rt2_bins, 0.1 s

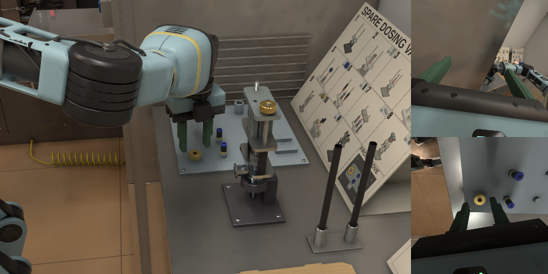R 504 -253 43, -2 -2 -100, 100 4 -2, 42. L 332 211 547, 70 -70 -14, -70 -71 7, 110. Base. Camera 210 -1063 646, 30 77 -56, 93 -35 2

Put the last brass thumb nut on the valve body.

0 128 128 128 128 128 128 157 128 128 128 128 128 128 0 128 128 128
